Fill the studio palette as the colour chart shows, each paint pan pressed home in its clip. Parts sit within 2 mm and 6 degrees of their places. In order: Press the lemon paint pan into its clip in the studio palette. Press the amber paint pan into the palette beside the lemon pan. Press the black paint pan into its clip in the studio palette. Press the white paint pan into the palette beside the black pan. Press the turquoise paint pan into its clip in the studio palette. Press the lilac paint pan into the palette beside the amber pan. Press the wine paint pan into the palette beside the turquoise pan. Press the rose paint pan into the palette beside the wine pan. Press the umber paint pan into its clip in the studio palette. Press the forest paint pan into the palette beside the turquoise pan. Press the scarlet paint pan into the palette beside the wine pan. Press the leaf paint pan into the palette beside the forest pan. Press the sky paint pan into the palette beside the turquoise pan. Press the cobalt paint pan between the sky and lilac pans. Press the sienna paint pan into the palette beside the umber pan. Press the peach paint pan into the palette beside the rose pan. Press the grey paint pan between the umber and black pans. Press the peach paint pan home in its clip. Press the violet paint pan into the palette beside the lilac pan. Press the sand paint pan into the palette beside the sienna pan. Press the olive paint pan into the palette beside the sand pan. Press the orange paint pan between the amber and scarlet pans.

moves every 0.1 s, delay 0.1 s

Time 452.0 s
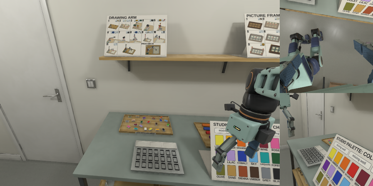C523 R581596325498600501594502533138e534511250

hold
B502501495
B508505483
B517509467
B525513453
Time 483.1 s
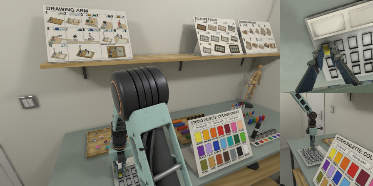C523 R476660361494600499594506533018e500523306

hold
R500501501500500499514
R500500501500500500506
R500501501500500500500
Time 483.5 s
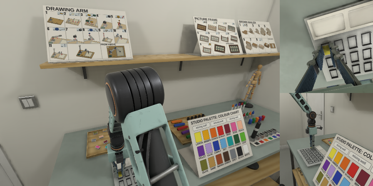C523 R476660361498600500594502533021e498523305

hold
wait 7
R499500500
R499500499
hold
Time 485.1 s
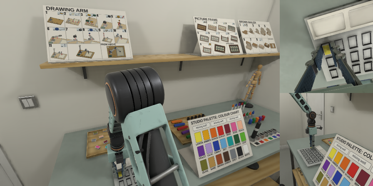C523 R476660360497600501594502533024e498523304

hold
hold
R500500500500500500488
hold
hold
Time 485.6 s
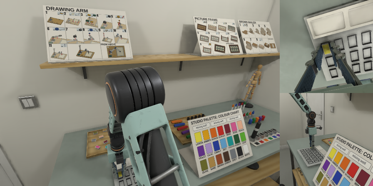C523 R477660360497600501594502533024e498523304

hold
hold
hold
R500500500500500500490
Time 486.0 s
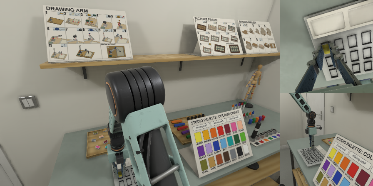C523 R477660360497600501594502533018e498523304

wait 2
R500501500
hold
R500502500
R500503500
R500504500
R500505500
R500507500
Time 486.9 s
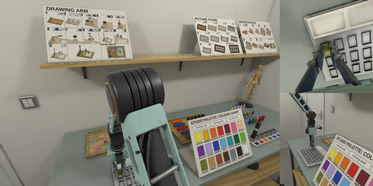C523 R476660360498600501594502533018e498523304

R500508500
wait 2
R500509499
R500511499
R500512499
R500514499
R500515499
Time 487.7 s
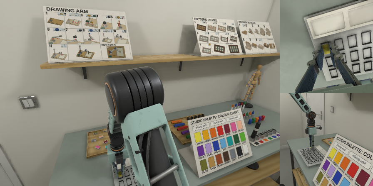C523 R476661361498600501594502533018e498523305

R500517499
R500518499
R500520499
hold
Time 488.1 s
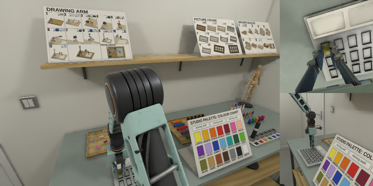C523 R476661361497600501594502533018e497523306

hold
R500515499
R500510499
R500506499e496502499
R500503499e497501498
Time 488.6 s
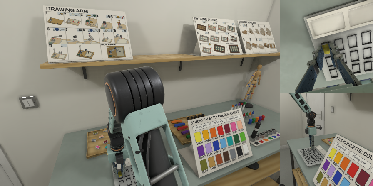C523 R476660360498600501594502533018e498523305

R499500499
R499499499
R500499500
hold
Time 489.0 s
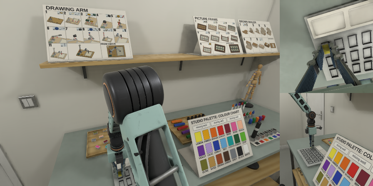C523 R476660360497600501594502533018e497522303

R500500500
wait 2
R500499500500500501500
R500498500499500502500
R499498500498500504500
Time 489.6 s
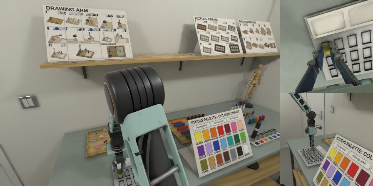C523 R476659360496600500594503533018e498522303

R499499500498500505500
R500501500499500505500
R501503500
R500503500500500501500
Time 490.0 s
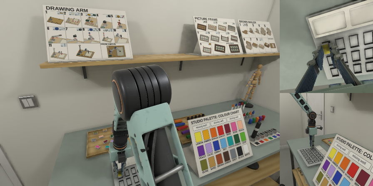C523 R476659360490599498594510533018e501522304

R500503500
R500503500
R500504500
hold
hold
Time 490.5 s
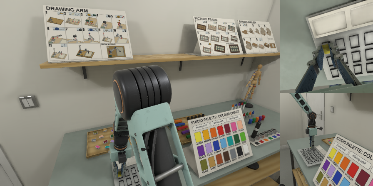C523 R476660360490599498594510533018e501522305

R500504500500500498500
R500503500501500496500
R499503500502500494500
R499503500502500495500
